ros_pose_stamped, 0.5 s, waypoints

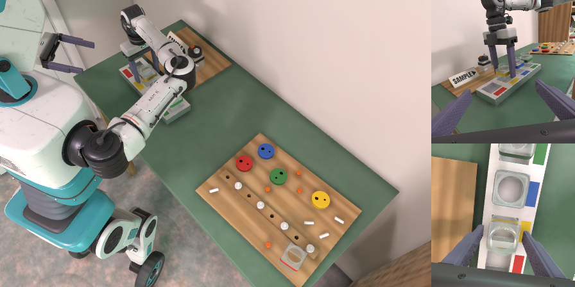R 516 -12 59, 0 0 -100, -91 42 0, 78. L 444 202 118, 33 -92 -21, -94 -33 0, 128. Base. Camera -199 -640 996, 48 23 -84, 43 -90 0
right_pose: {position: {x: 0.5160, y: -0.0115, z: 0.0592}, orientation: {x: 0.538, y: -0.843, z: 0.000, w: 0.000}}
right_gripper: {position: 0.0782}
left_pose: {position: {x: 0.4441, y: 0.2023, z: 0.1184}, orientation: {x: 0.635, y: -0.449, z: 0.514, w: 0.363}}
left_gripper: {position: 0.1280}
base: {forward: 0.0000, left: 0.0000, turn_left: 0.000}

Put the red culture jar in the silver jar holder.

right_pose: {position: {x: 0.5152, y: -0.0167, z: 0.1080}, orientation: {x: 0.538, y: -0.843, z: 0.000, w: 0.000}}
left_pose: {position: {x: 0.4441, y: 0.2025, z: 0.1182}, orientation: {x: 0.635, y: -0.448, z: 0.514, w: 0.363}}
